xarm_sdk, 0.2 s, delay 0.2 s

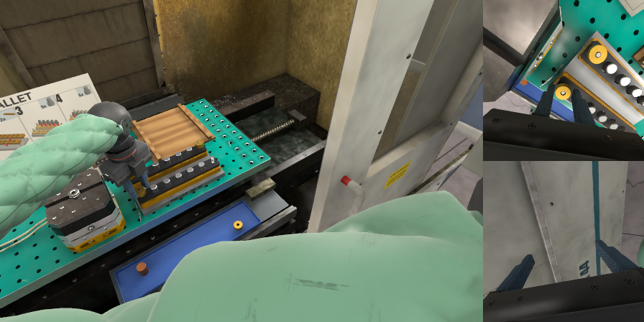R 240 -275 725, 81 8 -58, -57 -10 -81, 110. L 690 389 1019, 0 0 -100, 51 -86 0, 31. Base. Camera 135 370 1568, 64 -32 -70, -49 -87 -4
right.set_servo_cartesian([239.6, -274.6, 724.7, -125.4, -1.9, -82.9])
right.set_gripper_position(850)
left.set_servo_cartesian([690.0, 388.7, 1018.8, 179.9, 0.2, 30.9])
left.set_gripper_position(240)
base.move(0.0, 0.0, 0.0)

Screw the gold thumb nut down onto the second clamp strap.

right.set_servo_cartesian([239.6, -274.7, 724.6, -125.4, -1.8, -82.9])
left.set_servo_cartesian([689.3, 388.7, 1017.7, 180.1, 0.2, 83.6])
